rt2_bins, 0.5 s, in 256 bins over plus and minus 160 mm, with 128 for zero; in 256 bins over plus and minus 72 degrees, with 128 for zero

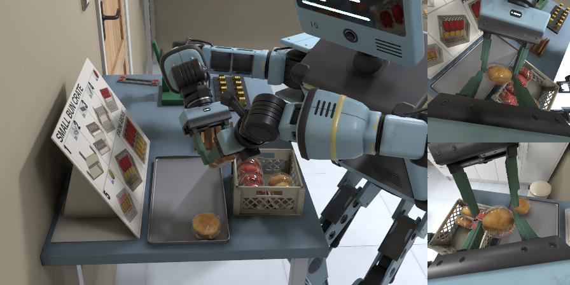R 505 -119 131, 15 73 -67, 98 -20 0, 64. L 511 -88 154, -14 -65 -74, -98 20 1, 67. Base. Camera 1172 625 756, -57 -65 -51, -76 65 1

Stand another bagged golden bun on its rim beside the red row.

0 128 128 128 128 128 128 113 127 124 123 128 128 128 101 128 128 128
